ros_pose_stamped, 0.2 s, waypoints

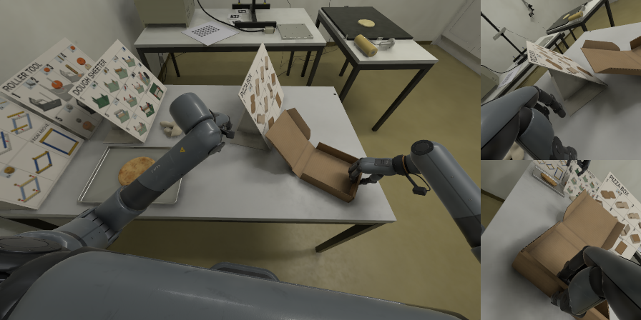R 522 -376 749, 1 3 -100, 37 93 3, 3, tips 17 36 123, 24 56 124, 6 55 124, -13 55 121. L 514 132 902, 0 0 -100, -99 14 0, 33, tips 17 -13 124, 27 -80 125, 6 -44 75, -13 -41 66. Base. Camera 123 11 1363, 57 9 -82, 15 -99 0
right_pose: {position: {x: 0.5218, y: -0.3763, z: 0.7492}, orientation: {x: 0.186, y: 0.982, z: 0.017, w: 0.003}}
right_gripper: {position: 0.0035}
right_thumb: {thumb_x: 0.0168, thumb_y: 0.0357, thumb_z: 0.1233}
right_index: {index_x: 0.0243, index_y: 0.0560, index_z: 0.1244}
right_middle: {middle_x: 0.0056, middle_y: 0.0555, middle_z: 0.1244}
right_ring: {ring_x: -0.0133, ring_y: 0.0548, ring_z: 0.1208}
left_pose: {position: {x: 0.5145, y: 0.1318, z: 0.9015}, orientation: {x: 0.656, y: -0.755, z: 0.000, w: 0.002}}
left_gripper: {position: 0.0326}
left_thumb: {thumb_x: 0.0170, thumb_y: -0.0127, thumb_z: 0.1236}
left_index: {index_x: 0.0265, index_y: -0.0797, index_z: 0.1249}
left_middle: {middle_x: 0.0056, middle_y: -0.0440, middle_z: 0.0751}
left_ring: {ring_x: -0.0132, ring_y: -0.0407, ring_z: 0.0662}
base: {forward: 0.0000, left: 0.0000, turn_left: 0.000}

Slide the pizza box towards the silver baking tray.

right_pose: {position: {x: 0.4992, y: -0.3667, z: 0.7490}, orientation: {x: 0.271, y: 0.962, z: 0.017, w: 0.004}}
right_gripper: {position: 0.0000}
right_thumb: {thumb_x: 0.0199, thumb_y: 0.0627, thumb_z: 0.1113}
right_index: {index_x: 0.0233, index_y: 0.0410, index_z: 0.1178}
right_middle: {middle_x: 0.0056, middle_y: 0.0474, middle_z: 0.1202}
right_ring: {ring_x: -0.0133, ring_y: 0.0506, ring_z: 0.1192}
left_pose: {position: {x: 0.5135, y: 0.1313, z: 0.9020}, orientation: {x: 0.656, y: -0.755, z: 0.000, w: 0.002}}
left_index: {index_x: 0.0266, index_y: -0.0795, index_z: 0.1249}
left_middle: {middle_x: 0.0056, middle_y: -0.0437, middle_z: 0.0751}
left_ring: {ring_x: -0.0134, ring_y: -0.0408, ring_z: 0.0657}
base: {forward: -0.0002, left: 0.0000, turn_left: 0.000}
